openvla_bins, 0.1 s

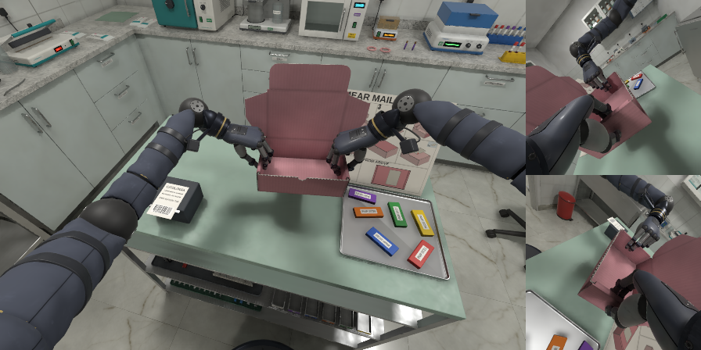R 218 -13 651, 4 67 74, -99 -8 12, 3, tips 15 37 123, 23 55 124, 4 56 123, -10 43 56, -22 41 50. L -7 -30 671, 35 66 67, -93 14 35, 5, tips 15 -38 123, 24 -58 125, 7 -58 124, -10 -43 56, -22 -42 51. Base. Head 0 49. Camera 1516, 0 -66 -75

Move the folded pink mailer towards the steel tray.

117 140 132 130 132 132 0 128 128 128 128 128 128 128 128 128 128 128 128 128 128 128 118 136 134 130 132 132 0 129 129 129 128 128 128 128 128 128 128 128 128 128 128 128 128 128 128 128 128
